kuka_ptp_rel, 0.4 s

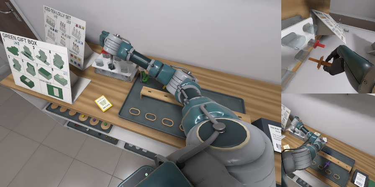R joints 49 37 -41 87 7 -58 -20, 740 -285 1067, 52 -71 -49, 81 59 0, 6, tips 15 30 125, 17 57 126, 7 45 63, -10 43 57, -22 41 51. Torso joints 770. Base. Head -34 54. Camera 114 -45 1481, 48 -33 -82, -57 -82 0

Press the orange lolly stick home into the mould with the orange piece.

PTP_REL {A1 -1.01, A2 -0.17, A3 0.03, A4 -0.36, A5 -1.18, A6 1.13, A7 0.89}
GRIP(0.0)
